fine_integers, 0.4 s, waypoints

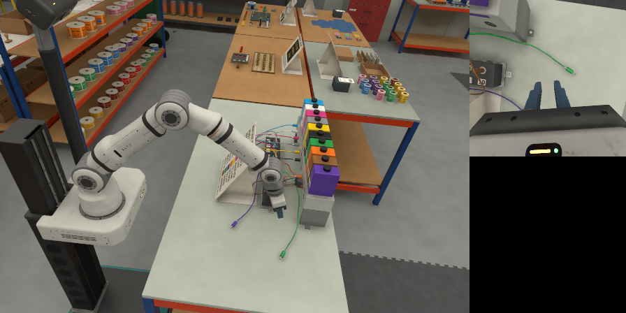R 729 35 171, 27 7 -96, 21 -98 -1, 23. Base. Camera 568 -785 1066, -2 78 -62, 99 8 7
72882,3546,17148,-30574,-3206,-4368,2297,0,0,0

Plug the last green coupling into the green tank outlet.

73164,2482,17502,-30887,-869,-5039,2297,15,0,0
